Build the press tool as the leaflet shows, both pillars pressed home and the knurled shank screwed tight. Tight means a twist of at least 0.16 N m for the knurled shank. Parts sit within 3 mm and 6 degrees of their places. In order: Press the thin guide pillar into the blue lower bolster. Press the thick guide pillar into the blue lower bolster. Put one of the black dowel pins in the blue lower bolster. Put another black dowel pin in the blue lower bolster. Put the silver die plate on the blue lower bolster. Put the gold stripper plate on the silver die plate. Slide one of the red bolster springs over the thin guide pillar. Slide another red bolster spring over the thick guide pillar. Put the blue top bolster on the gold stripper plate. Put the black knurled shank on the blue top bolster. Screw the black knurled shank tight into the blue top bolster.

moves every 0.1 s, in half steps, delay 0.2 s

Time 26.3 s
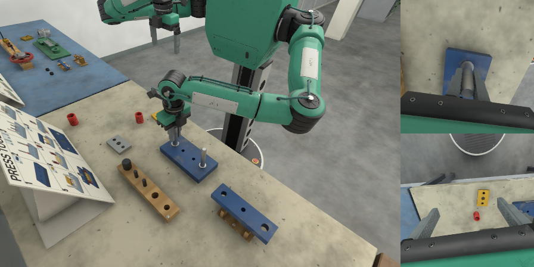C545 R467595463500600500579500439110e403578517 L482644387500600500569500573020e573592368

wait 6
L502496501
hold
hold
hold
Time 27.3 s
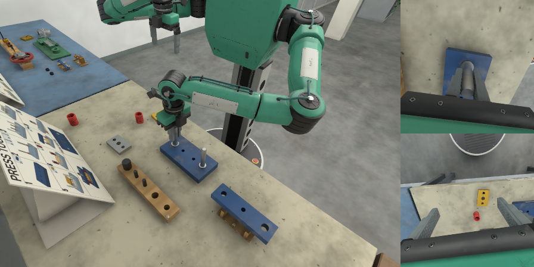C545 R468595463500600500579500439110e403578517 L482644387500600500569500573020e573592368

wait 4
L502498501500500500514
hold
hold
hold
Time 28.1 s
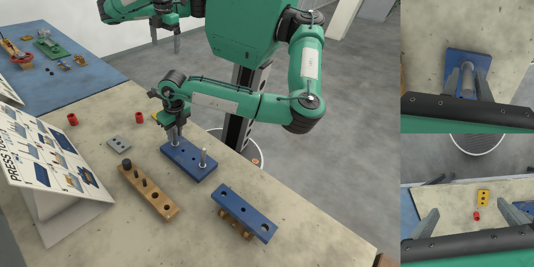C545 R468595463500600500579500439110e403578517 L482644387500600500568500573034e573592368

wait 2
L502488501
L502476501
L502466501
L504462502
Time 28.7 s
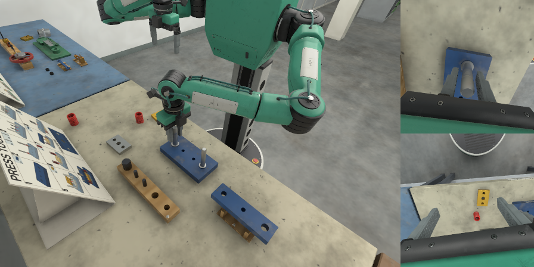C545 R467595463500600500579500439110e403578517 L482642387500600500569500573034e573591368

L504452502
L500442500499500502503
L497434492
L493436478500500500497
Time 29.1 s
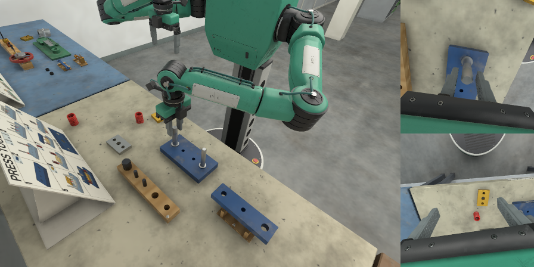C545 R467595463500600500579500439110e403578517 L482633387500600500569500573034e572587367

L484458456
L474486440
L472500432
L471504429e474486507
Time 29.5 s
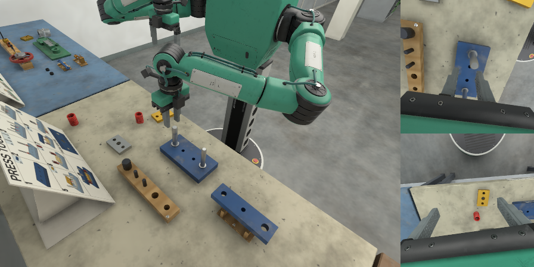C545 R468595463500600500579500439110e403578517 L479623380500600500569500573032e570582367

L471504429
L470504431497500501503
L470506431
L470508431499500502494
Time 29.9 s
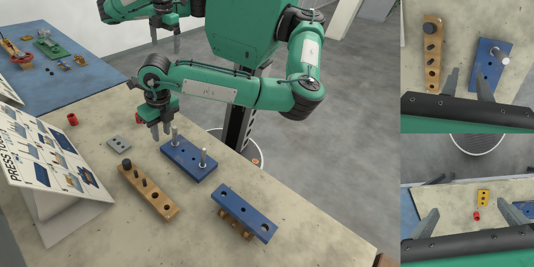C545 R468595463500600500579500439110e403578517 L472624364500600500569500573032e564579369

L473516435
L474526440
L477544452
L484562469
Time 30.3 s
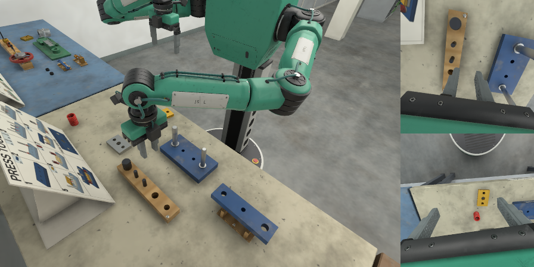C545 R467595463500600500579500439110e403578517 L465627349500600501568500573029e555579373

L493566483
L497558492
L501550498
L502540501
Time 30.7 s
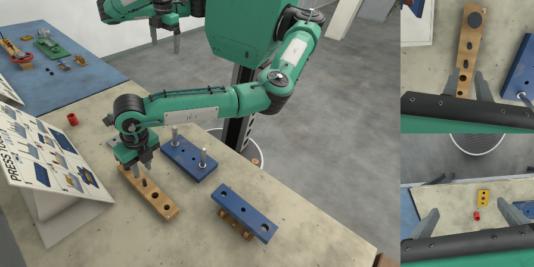C545 R467595463500600500579500439110e403578517 L462639343500600500568500573029e549585376

L504530502
L502518501e490502506
L502508501
L504500502
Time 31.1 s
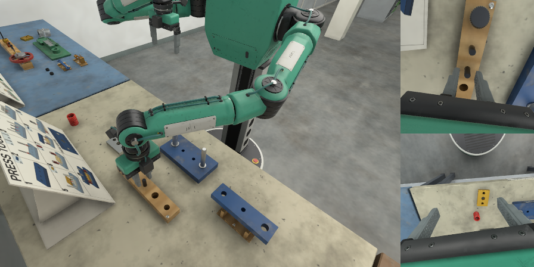C545 R467595463500600500579500439110e403578517 L462648343499600500569500573029e549587377

hold
hold
L504502500501502498491
L506504501501502498471
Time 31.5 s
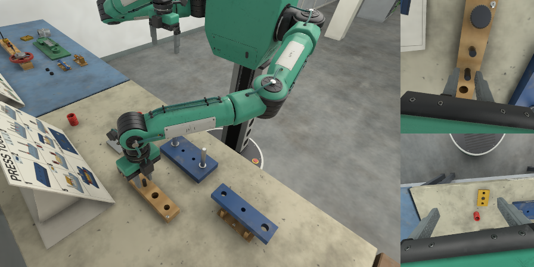C545 R467595463500600500579500439110e403578517 L462649343499600500569501573029e549587377

L505502503
hold
hold
hold
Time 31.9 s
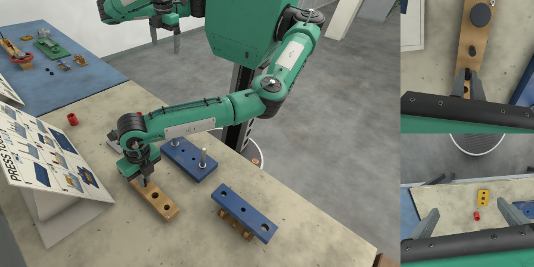C545 R467595463500600500579500439110e403578517 L462649343500600500569500572010e549588377

hold
L504492502
L502484501
L502470501
L503460504
L510452507
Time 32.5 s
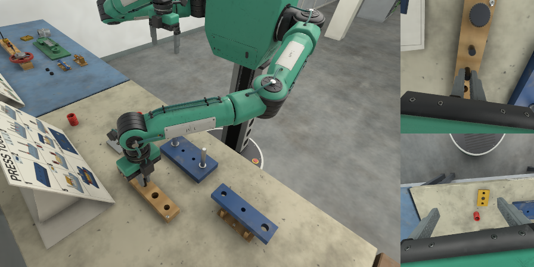C545 R467595463500600500579500439110e403578517 L462647343500600500569500572010e549586377

L518452514
L533464523
L547480535500498500500
L554492539e560506474
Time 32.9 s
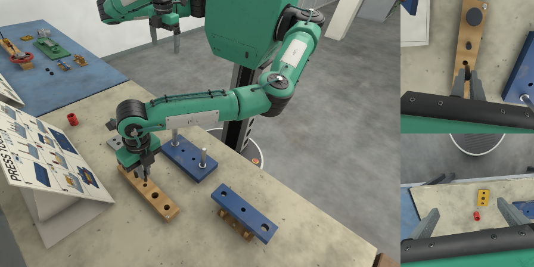C545 R467595463500600500579500439110e403578517 L464638345500600500569500572010e555583373

L556496540
L555498542
L555500542
L555500542
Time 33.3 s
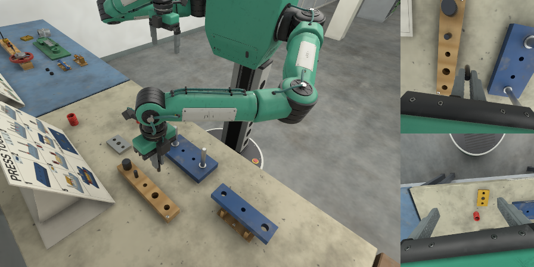C545 R468595463500600500579500439110e403578517 L475636353500600499569501573010e570585368

L555500542
L557500542e550504490
L557500542
L552502540
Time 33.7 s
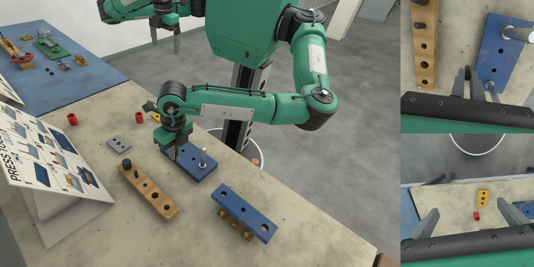C545 R468595463500600500579500439110e403578517 L487636362500600499569501573010e582587365

L545506534
L534516526
L522526518
L511524510
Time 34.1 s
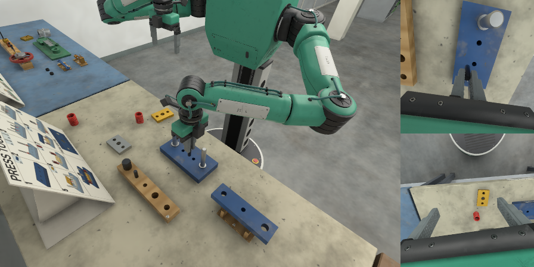C545 R468595463500600500579500439110e403578517 L498638369500600499569501573010e591589364

L503516504
L501508503
hold
hold
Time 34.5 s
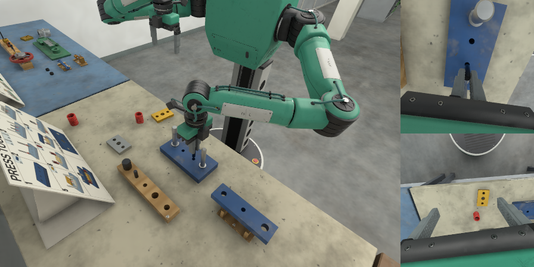C545 R468595463500600500579500439110e403578517 L499643371500600500568500573010e592591364

hold
L502502501
L503504499
L502506501
L502508501
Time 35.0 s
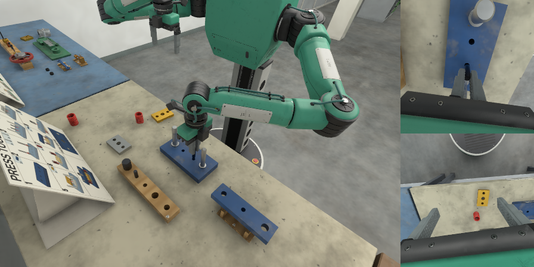C545 R468595463500600500579500439110e403578517 L500643371500600500569500573010e593591365

L502510501
L502510501
L502510501
L502510501
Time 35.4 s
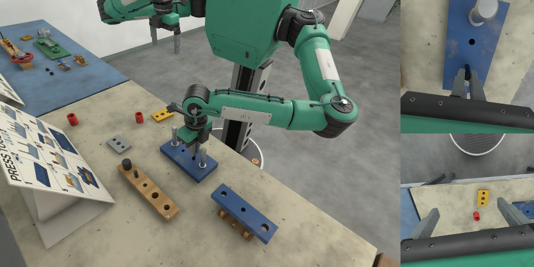C545 R468595463500600500579500439110e403578517 L500645371500600500569500573010e593592365

L502508501
L503510504
L503510504
L502508501
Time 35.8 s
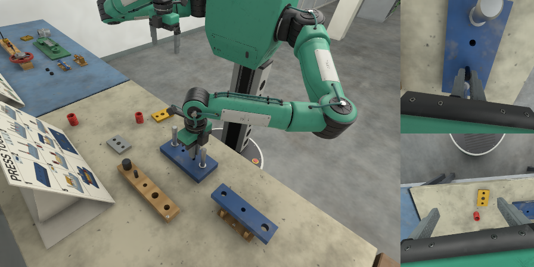C545 R468595463500600500579500439110e403578517 L500648371500600500569500573010e593593365

L504508502
L504510502
L502498501
hold
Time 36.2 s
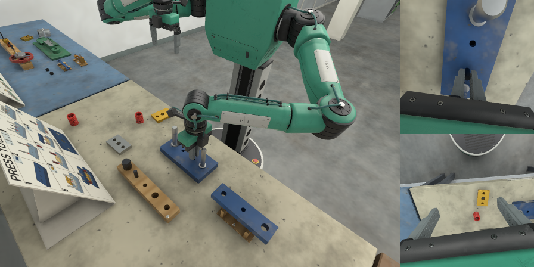C545 R468595463500600500579500439110e403578517 L500649371500600500569501573010e593594365

hold
hold
hold
hold
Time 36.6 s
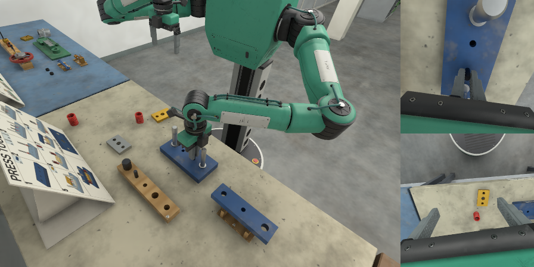C545 R468595463500600500579500439110e403578517 L500649371500600500569500573010e593594365

L502498501500500500516
hold
hold
L503498504
hold
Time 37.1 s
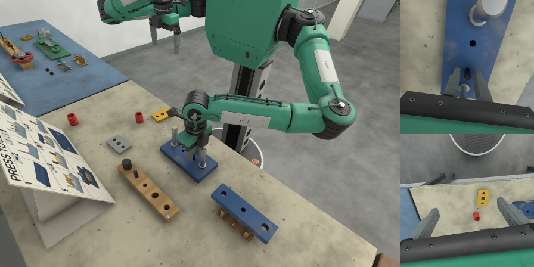C545 R468595463500600500579500439110e403578517 L500649371500600500569500573026e593594365

hold
L500490500
L500480500
L502466501
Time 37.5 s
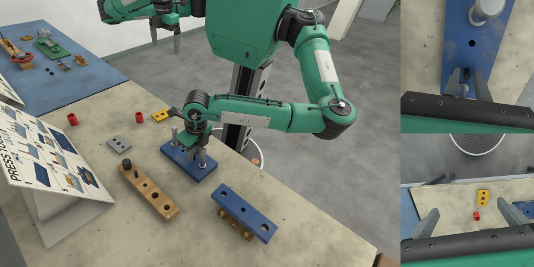C545 R468595463500600500579500439110e403578517 L500649371500600500569500573026e593594365

L499458502
L488450496
L472450488
L453466478
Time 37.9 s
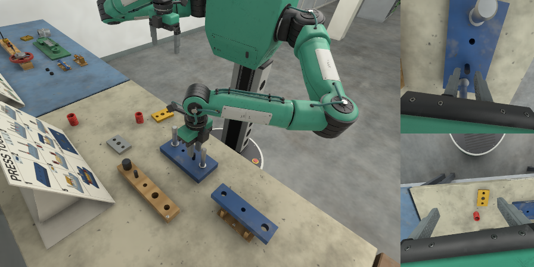C545 R468595463500600500579500439110e403578517 L499642371500600500569500573026e591590364

L438484473
L431496472
L431498472
L432498470
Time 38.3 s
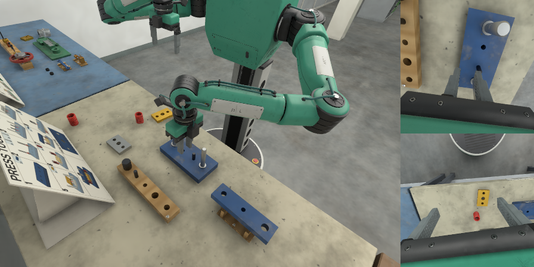C545 R468595463500600500579500439110e403578517 L488636365500600500569499573026e579588366

L432498470e425486520
L430500469
L430500469
L430500471
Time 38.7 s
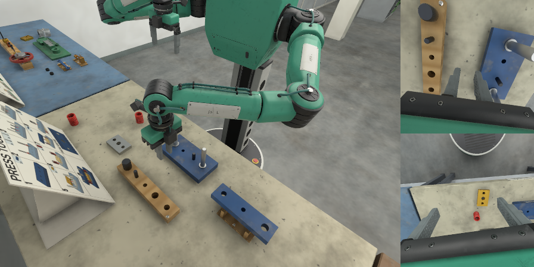C545 R468595463500600500579500439110e403578517 L472636358501600501569499573026e563585370

L431504472
L446522477
L467542485
L486548493
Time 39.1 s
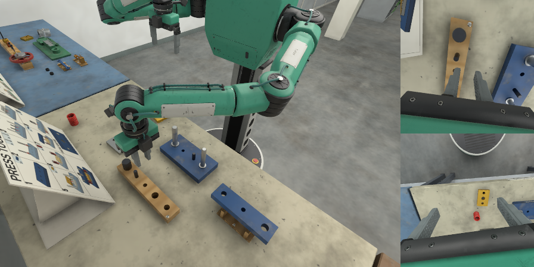C545 R467595463500600500579500439110e403578517 L457637352501600501569499573026e545583379

L499544497
L504534500
L504522500
L503510499
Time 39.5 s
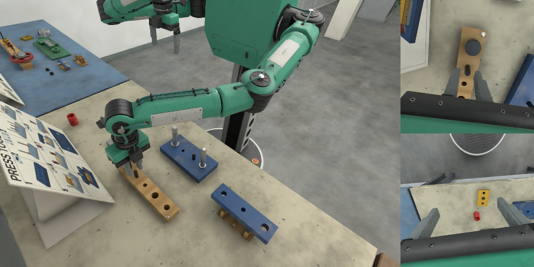C545 R467595463500600500579500439110e403578517 L454647350500600500569499573026e542588382

hold
L504498502
hold
hold
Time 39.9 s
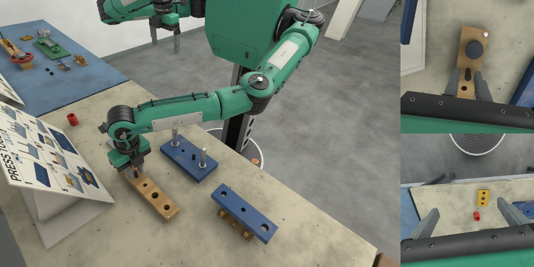C545 R467595463500600500579500439110e403578517 L454650350500600500569500573026e542589382

hold
hold
L504498500
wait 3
L503498504499500502494
L504498506499500502474
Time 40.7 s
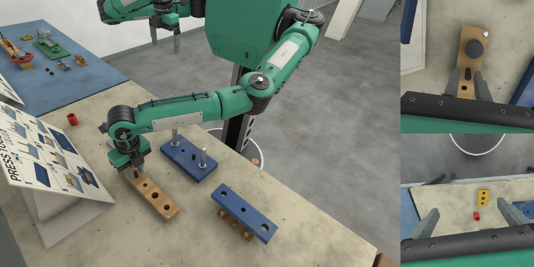C545 R467595463500600500579500439110e403578517 L454649350500600500569500573026e542589382

hold
hold
hold
hold
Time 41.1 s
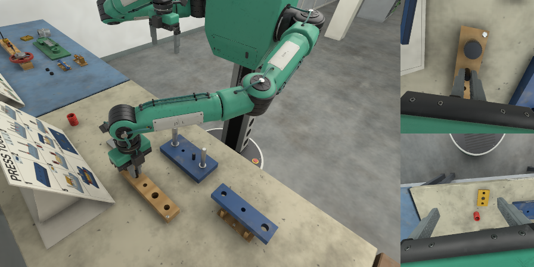C545 R467595463500600500579500439110e403578517 L454650351499600500569501573010e543589382

hold
L504488502
L504478502
L504466502e493478501
L505456503
L515448510
L528452521
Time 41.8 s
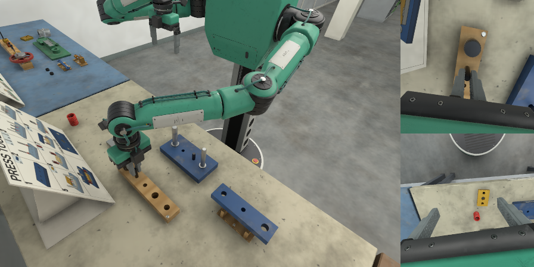C545 R467595463500600500579500439110e403578517 L454644351499600500569501573010e543585380

L543466531503500499500
L553484541
L558496545e560512470
L559500548
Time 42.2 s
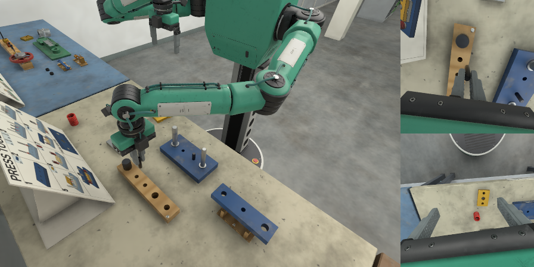C545 R467595463500600500579500439110e403578517 L460636356499600500569501573010e554585374

L560500549
L560498549
L559500548
L559498548
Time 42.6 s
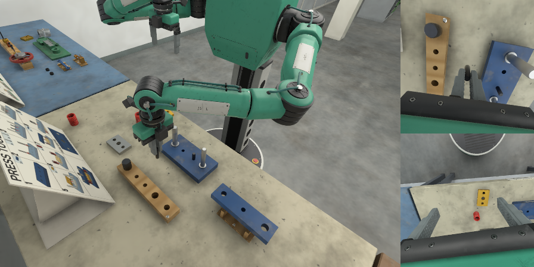C545 R467595463500600500579500439110e403578517 L473636366499600500569501573010e568587368

L558500545e546504490
L554504543
L541516534
L527526523
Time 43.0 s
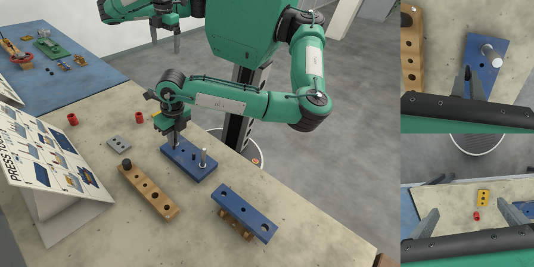C545 R468595463500600500579500439110e403578517 L485636376499600500569500573010e579589366

L514526512
L506520505
L503510504
hold
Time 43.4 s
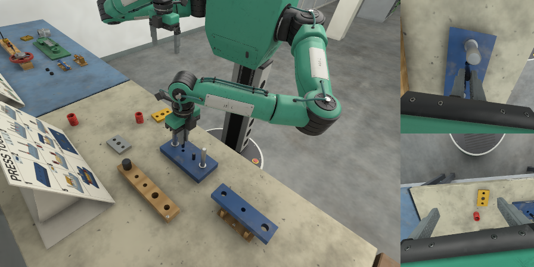C545 R468595463500600500579500439110e403578517 L490641380500600501569500573010e582592366

hold
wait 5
L500500500
L500504500
L502506501
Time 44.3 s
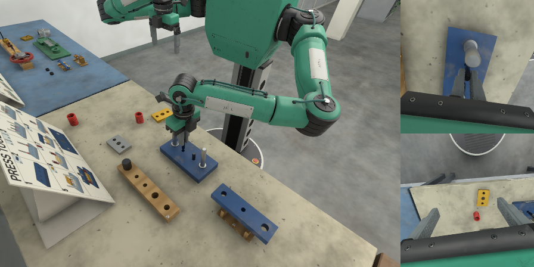C545 R468595463500600500579500439110e403578517 L490642380500600500569500573010e582592366

L502508501
L502510501
L502510501
L502508501
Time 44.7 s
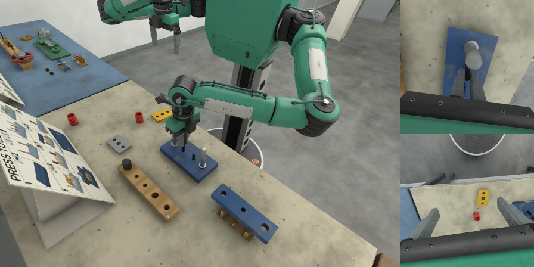C545 R468595463500600500579500439110e403578517 L490644380500600500569500573010e582593366

L504508502
L504510502
L502510501
L502510501
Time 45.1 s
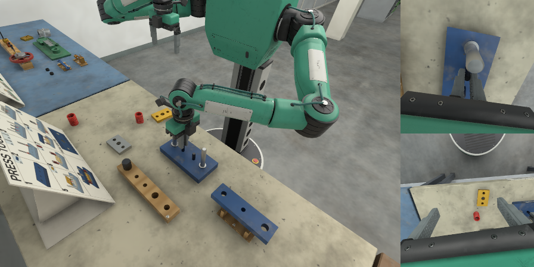C545 R468595463500600500579500439110e403578517 L490647380500600500569500573010e582595367

L502510501
L502510501
L502508501
L502506501
